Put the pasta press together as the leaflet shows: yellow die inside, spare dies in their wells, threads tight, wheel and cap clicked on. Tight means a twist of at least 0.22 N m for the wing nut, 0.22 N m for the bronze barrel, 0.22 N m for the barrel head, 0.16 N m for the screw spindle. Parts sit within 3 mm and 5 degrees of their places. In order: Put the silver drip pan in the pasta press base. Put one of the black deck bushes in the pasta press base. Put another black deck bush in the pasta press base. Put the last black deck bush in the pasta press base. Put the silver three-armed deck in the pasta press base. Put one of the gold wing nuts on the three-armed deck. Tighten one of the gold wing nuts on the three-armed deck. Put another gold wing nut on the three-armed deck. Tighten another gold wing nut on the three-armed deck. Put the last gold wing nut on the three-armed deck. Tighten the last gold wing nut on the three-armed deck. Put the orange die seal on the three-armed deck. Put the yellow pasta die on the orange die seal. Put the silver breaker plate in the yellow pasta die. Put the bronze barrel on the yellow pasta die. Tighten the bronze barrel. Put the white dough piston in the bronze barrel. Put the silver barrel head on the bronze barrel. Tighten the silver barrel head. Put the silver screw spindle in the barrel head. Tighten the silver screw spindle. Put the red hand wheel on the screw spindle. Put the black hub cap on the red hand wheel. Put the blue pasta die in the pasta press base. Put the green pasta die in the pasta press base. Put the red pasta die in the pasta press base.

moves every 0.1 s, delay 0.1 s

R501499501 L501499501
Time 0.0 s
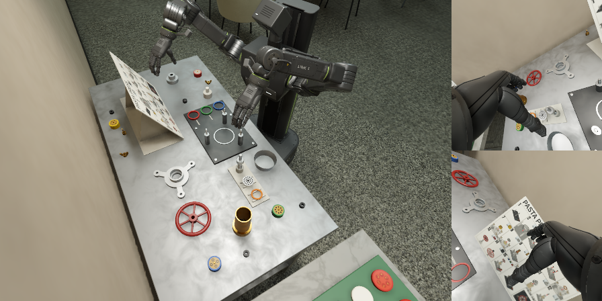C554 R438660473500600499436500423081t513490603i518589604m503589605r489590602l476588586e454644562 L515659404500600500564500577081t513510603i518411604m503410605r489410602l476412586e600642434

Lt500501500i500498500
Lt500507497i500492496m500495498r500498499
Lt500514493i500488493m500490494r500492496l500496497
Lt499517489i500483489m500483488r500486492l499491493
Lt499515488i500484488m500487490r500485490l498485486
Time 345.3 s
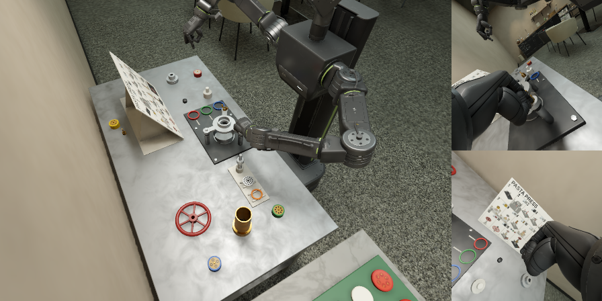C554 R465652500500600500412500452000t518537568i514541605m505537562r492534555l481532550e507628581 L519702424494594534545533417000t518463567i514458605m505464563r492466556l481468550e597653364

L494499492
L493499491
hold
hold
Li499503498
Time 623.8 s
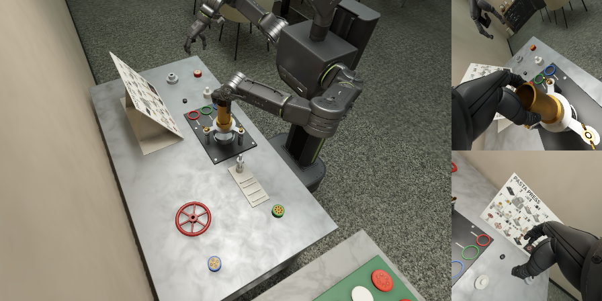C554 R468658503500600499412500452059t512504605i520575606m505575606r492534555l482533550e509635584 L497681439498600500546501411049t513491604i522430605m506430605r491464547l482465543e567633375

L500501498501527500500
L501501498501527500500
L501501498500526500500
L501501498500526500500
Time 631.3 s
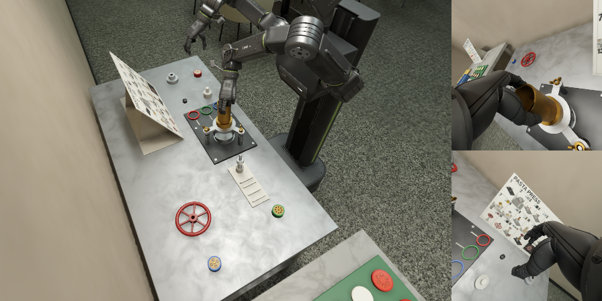C554 R468658503500600499412500452059t512504605i520575606m505575606r492534555l482533550e509635584 L498682438499600500525500597049t514494605i520432605m505432605r492465548l482465543e557600420

L501500499500526500500
L501500499500526500500
L501500499500526500500
L501501499500527500500t499476497i500510499m500508499r499499499l500499500
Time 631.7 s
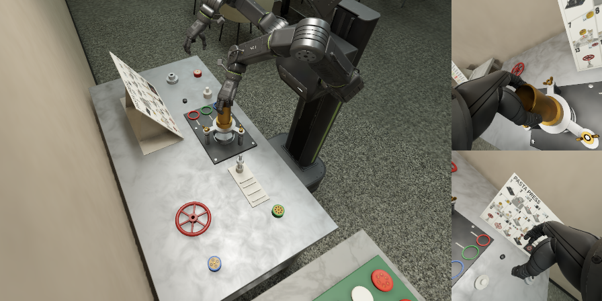C554 R468658503500600499412500452059t512504605i520575606m505575606r492534555l482533550e509635584 L498682438499600501548500588049t514494605i520432605m505433605r492465547l482465543e559599416

L501501499500527500500
L501500499500527500500
L501500498500526500500
L501501498500526500500
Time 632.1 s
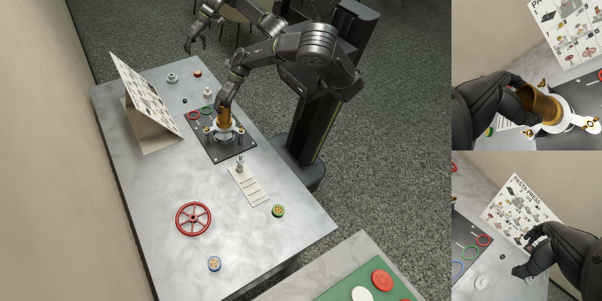C554 R468658503500600499412500452059t512504605i520575606m505575606r492534555l482533550e509635584 L498682438499600501571500570049t514494605i520432606m506432605r491464547l482464543e562599409

L501501498500526500500
L501500499500527500500
L501501499500527500500
L501501498501527500500
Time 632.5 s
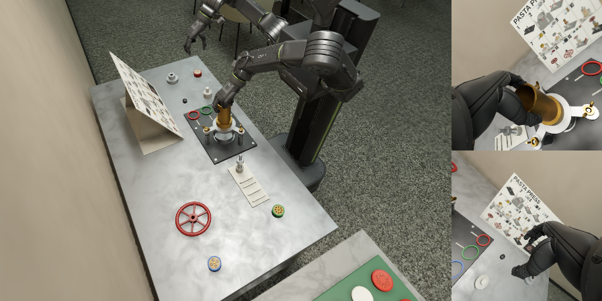C554 R468658503500600499412500452059t512504605i520575606m505575606r492534555l482533550e509635584 L498682438500600501590500544049t514494605i521432606m506432605r491464547l482464543e566601400

L501500498501526500500
L501500498501526500500
L501501499500526500500
L501501499500527500500
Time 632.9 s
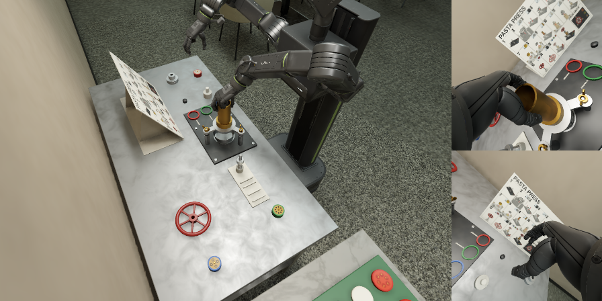C554 R468658503500600499412500452059t512504605i520575606m505575606r492534555l482533550e509635584 L497682438500600501598500521049t514494605i521432606m506432605r491464547l482464543e568604394

L501501499500527500500
L501501498500527500500t498477497m499509498
L501500498500526500500
L501501498500526500500
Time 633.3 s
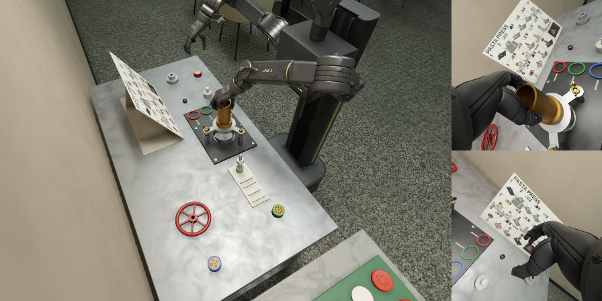C554 R468658503500600499412500452059t512504605i520575606m505575606r492534555l482533550e509635584 L497682438501600501600499492049t514493605i521431606m506432605r491464547l482464543e571608388

L501501498501526500500
L501501498501527500500
L501501498501527500500
L501500498500527500500t497477497
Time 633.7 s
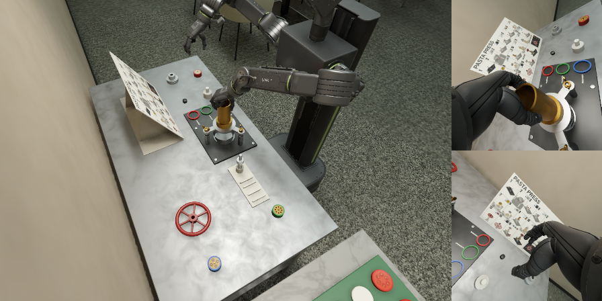C554 R468658503500600499412500452059t512504605i520575606m505575606r492534555l482533550e509635584 L497682438501600501594499465049t514493605i521431606m505432605r491464547l482464543e572613382

L501501499500526500500
L500501498500526500500
L500501499501526500500
L500501498501527500500
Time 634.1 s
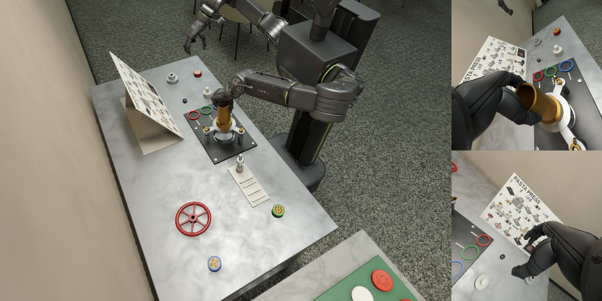C554 R468658503500600499412500452059t512504605i520575606m505575606r492534555l482533550e509635584 L497682439501600500580499440049t514492605i521430606m505431605r491464547l482464543e571622378

L501501499500527500500t496478497i498513499m500510498
L501501499500527500500
L501501499500526500500
L501501498500526500500
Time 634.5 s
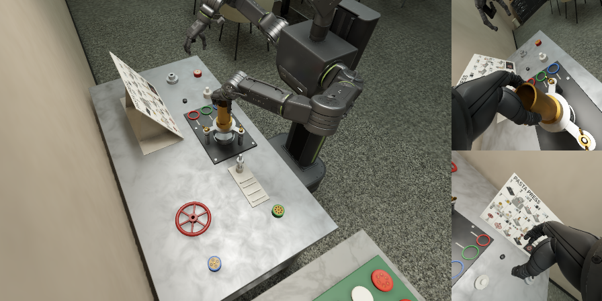C554 R468658503500600499412500452059t512504605i520575606m505575606r492534555l482533550e509635584 L497682439501600500560499420049t513492605i521430606m505431605r491464547l482464543e568631375

L500501498500527500500
L500501498500527500500
L500501499501527500500
L501501499501526500500
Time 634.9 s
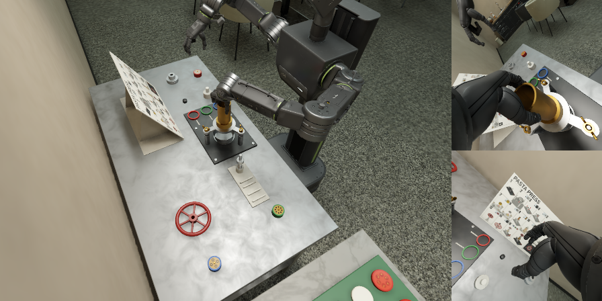C554 R468658503500600499412500452059t512504605i520575606m505575606r492534555l482533550e509635584 L497682439501600499535499406049t513491605i521430606m505431605r491464547l482464543e564637376

L501501499500526500500
L501501499500525500500
L501501499500521500500
L501501499500515500500
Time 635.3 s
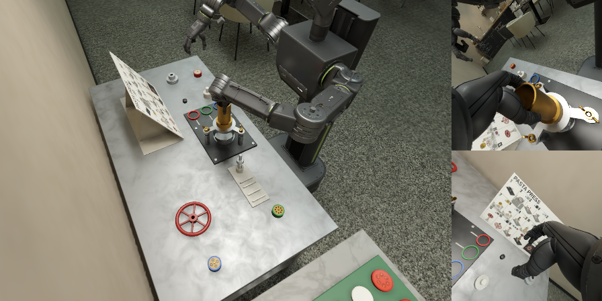C554 R468658503500600499412500452059t512504605i520575606m505575606r492534555l482533550e509635584 L497682439501600500508499400049t514491605i520429606m505431605r491464547l482464543e560641379

L501501498500509500500
L502499499500497500500t495480496i500515498m501511498
hold
hold
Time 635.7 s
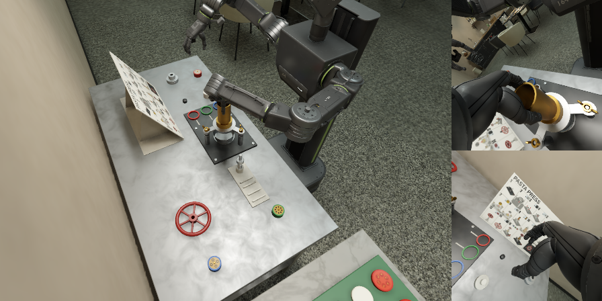C554 R468658503500600499412500452059t512504605i520575606m505575606r492534555l482533550e509635584 L497682439502600500496500400049t515491605i520429606m504431605r491464547l482464543e557643380

hold
L501500499
hold
L501499499500502500500
L501499499500503500500
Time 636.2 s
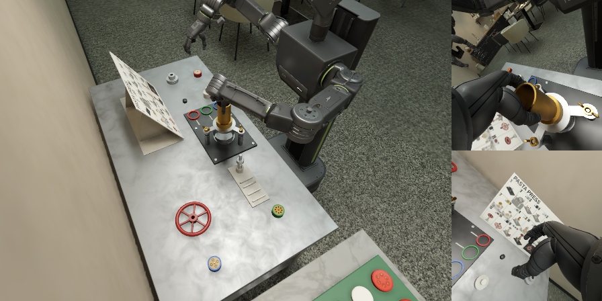C554 R468658503500600499412500452059t512504605i520575606m505575606r492534555l482533550e509635584 L497682439502600500501500400049t513492604i521430606m505431605r491464547l482464543e558643380

L501499499500504500500e497496503
L501499499500504500500e497494504
L501499499500505501500e497492504
L502499499500505500500e497494504
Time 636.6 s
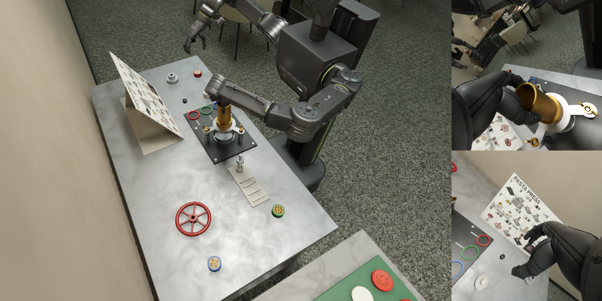C554 R468658503500600499412500452059t512504605i520575606m505575606r492534555l482533550e509635584 L497682439502600500498500400049t514492604i520430606m505431605r491464547l482464543e558641380

Le497496504
L502499499500504500500
hold
hold
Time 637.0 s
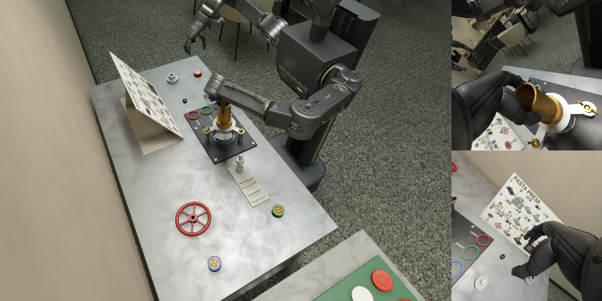C554 R468658503500600499412500452059t512504605i520575606m505575606r492534555l482533550e509636584 L497682439502600500495500400049t514492604i520430606m505431605r491464547l482464543e558640381

L502499499500499500500t494479497m501511498
L502499499500499500500
hold
hold
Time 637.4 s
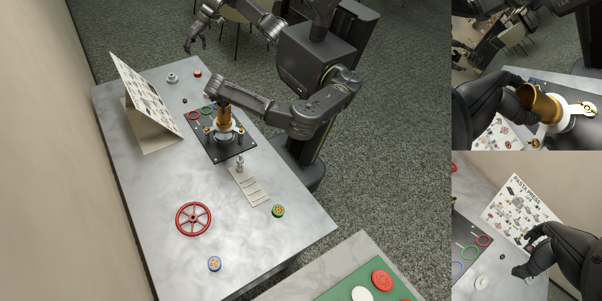C554 R468658503500600499412500452059t512504605i520575606m505575606r492534555l482533550e509636584 L497682439502600500496500400049t513492605i520430606m505431605r491464547l482464543e558640381

hold
Lt497487499i499508500m501507499
Lt499498500i500501500m500501500
Lt500501500i500499500m500499500
Lt500501500i500499500m500499500
Lt500502500i500499500m500498500
Lt500503500i500498500m500498500
L501500500t500507500i500493500m500492500r500501502l500501502
Lt499509500i500490500m500490500r500501503
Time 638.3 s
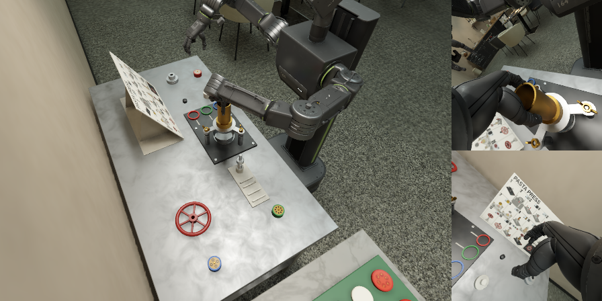C554 R468658503500600499412500452059t512504605i520575606m505575606r492534555l482533550e509636584 L497682439502600500495500400056t513495605i520426606m505427606r491464547l481464543e558640381

Li500493500r500502506l501502505
Ll500501502
Ll501502503
Lr500500502l501501502
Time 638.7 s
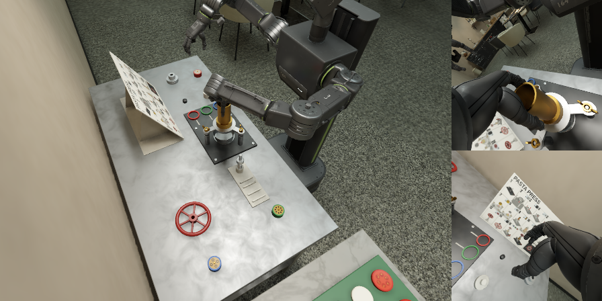C554 R468658503500600499412500452059t512504605i520575606m505575606r492534555l482533550e509636584 L497682439502600500495500400073t512503605i520418606m505418606r491466553l482467547e558640381

hold
Lr501500502
Lr501500502l500500501
Lr500500502l500500501
R502500500t501501500m500499500 L502499500t500499500m500501500
R503505501500498500500t501503500m500498500 L502493500t500497501
R504513503500495500500t500501500m500499500 L502484500t500491501i499504501m500504500r500500498l500499499
R506523506500490500500t500502500m500499500 L502473499500500501500t501485501i499507501m500507500l500500498
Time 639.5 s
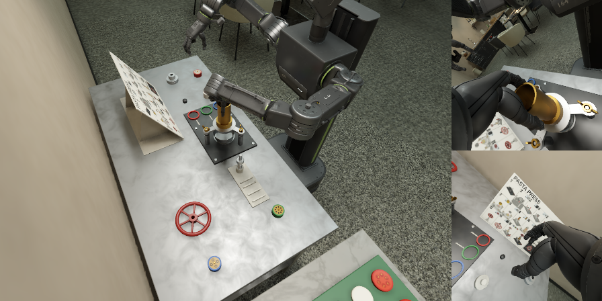C554 R468658503500600499412500452057t513505605i520575606m505574606r492534555l482533550e509636584 L497682439502600500495500400072t512503605i520418606m505419606r491466556l482467550e558640381

R508532508500487500500t500508500i499496500m500496499r500500499l500500499 L503464498t501483501i499508501m500508500l501500498
R510540510500484500500t500502500i500497500m500498500r500499500l500500501 L506462489501497502500t500507499i500498499m500498500r500500501l500500501e510483496
R511544510500482500500t500503500i500499500m500498500l501500500 L510465478501493501500t499511498e519484489
R512547510500481500500t500499500l500500501 L514476465500488501500e528489481
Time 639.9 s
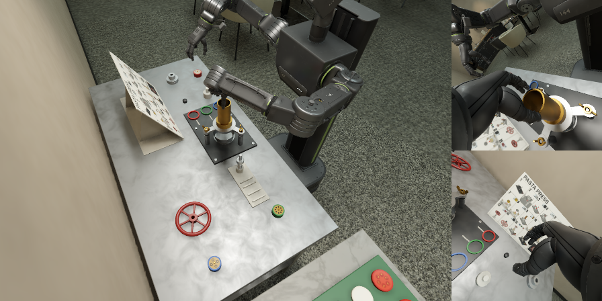C554 R469667505501600499419500441049t513510605i520572606m505571605r492534555l482533549e512644588 L498672438501600500496500400053t513490606i519425607m505425606r492466554l483467548e559636381

R512547509500480501500t500501500i500500499 L517488456500486500500t500505499i500499500l500500501e534496476
R512547509500480500500t500507500i500497500m500497500r500500499l500500499 L519497452500484500500t500501500e538501474
R511547509500481500500t500501500r500501500l500501500 L520502451500484500500t500499500i500501500e540504475
R509548509500483500500t500501500m500499500l501500500e517517510 L521503451500483500500t500495501m500502500e541505477
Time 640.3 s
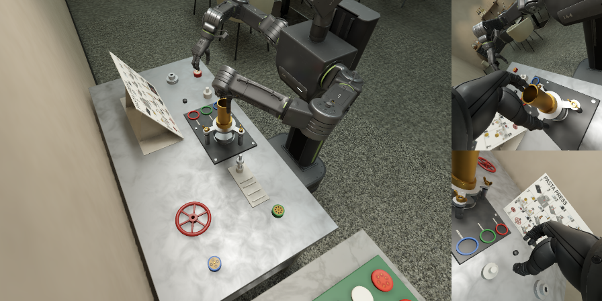C554 R473682508500600499433500426048t513511605i520572605m505570605r492533555l482533550e517655593 L502667426500600501510501400070t512502604i520420606m505420606r492466555l482467550e569634374

R507549508500486500500t500505499i500495500m500496499r500500499l500500499 L520503451500483500500t500499500i500499500m500501500e540506479
R505546505t500499500i500497500m500499500r500500501l500499500 L520503451500483500500t500498500i500499500e539506482
R503540503500495500500t500504500m500497500r500499500l499500500 L520504451500484500500t500494500i500503500m500503499r500500499l500500499e537506484
R502533501t500498500i500498500m500499500r500500501l500500501 L519504454500485499500t500501500i500500499m500500499r500500501l500500501e534506488
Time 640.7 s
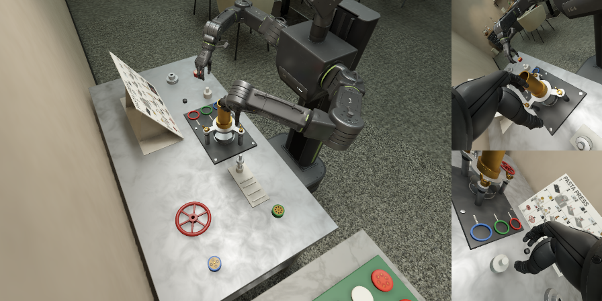C554 R475700511501600499447500415041t513514604i520567606m505567605r492534555l482532550e523660596 L508668409499600501530501405066t512499605i520420606m505421606r492466555l482467550e585636365

R502525500 L517503458500487500500t500502500i500501500l500500501e530505490
R502516500 L514502466500489500500r500500501
L511501474499491500500
L507501484m500500501l500500499
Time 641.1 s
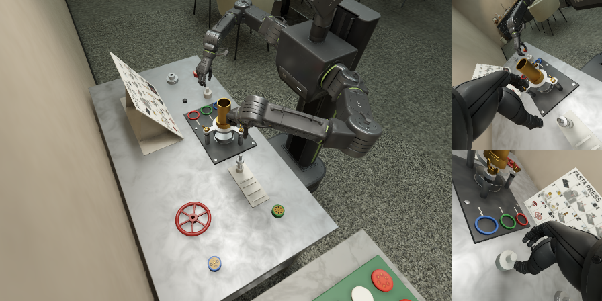C554 R475707511501600499448500415040t513513604i520566606m505565605r492534556l482533550e523660596 L512669397499600501542501409066t512499605i520421606m505421605r492466556l482467551e592637363

L504500492
L502500497500499500500
hold
hold
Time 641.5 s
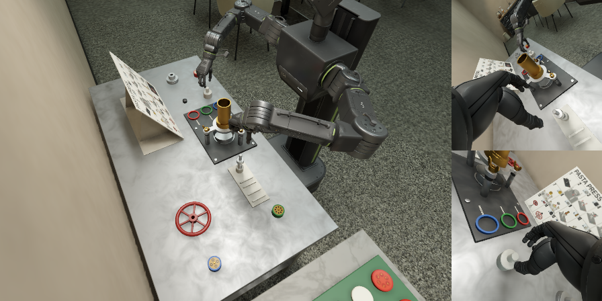C554 R475708511501600499448500415040t513513604i520565606m505565605r492534556l482533550e523660596 L514669393500600500547501412066t512500605i520421606m505421605r492466556l482467550e595638362

hold
L501499500
R501500500t500501500
R501503500
R501507501t500502500i500499500m501499500
R500512501t500504500i500497500
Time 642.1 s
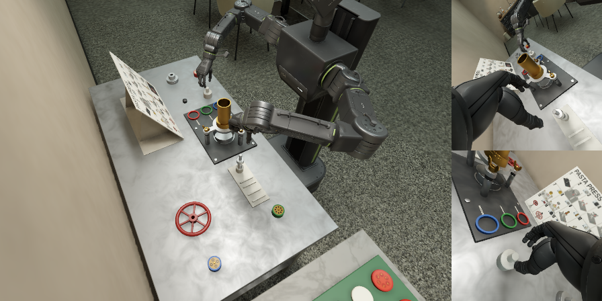C554 R475708511501600499448500415040t513513604i520565606m505565605r492534556l482533550e523660596 L514669393499600501547501412066t512500605i520421606m505421606r492466556l482467550e595638362

R500516501t500501500i500498500
R500518501500500501500t500503500i500498500m500499500
R501518501t500501500
R501515501t500503500i500498500
